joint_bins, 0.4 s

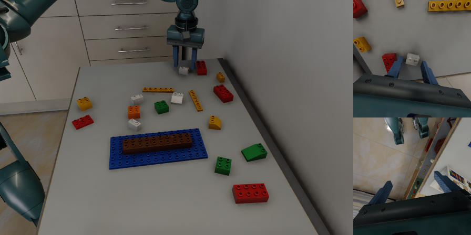R joints 114 17 -68 94 -63 115 -92, 351 -34 285, 0 0 -100, 0 100 0, 110. L joints 42 119 -71 76 118 -72 78, 161 721 42, 0 0 -100, -85 -53 0, 47. Torso joints 255. Base. Camera 691 183 463, -54 52 -66, 68 73 2

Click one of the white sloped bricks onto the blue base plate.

128 128 128 128 128 128 128 255 129 125 123 128 128 133 128 110 128 128 128 128
